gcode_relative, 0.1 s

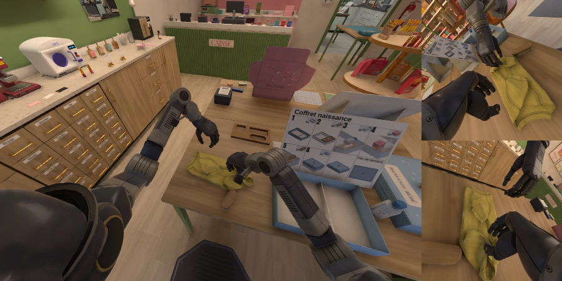R 440 -2 67, 0 -1 -100, 65 76 -1, 26, tips 15 26 124, 21 67 126, 4 67 125, -12 68 122, -28 70 109. L 529 148 119, 0 0 -100, 14 99 0, 30, tips 15 -24 124, 21 -70 125, 4 -70 125, -12 -70 122, -28 -72 109. Base. Head 14 48. Camera 111 21 620, 65 17 -74, 25 -97 0

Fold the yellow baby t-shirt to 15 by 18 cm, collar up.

T1 G91 G1 X1.1 Y1.2 Z-2.1 A0.0 B0.0 C0.0 S25.6
T2 G91 G1 X0.2 Y0.5 Z0.2 A0.0 B0.0 C0.0 S30.6
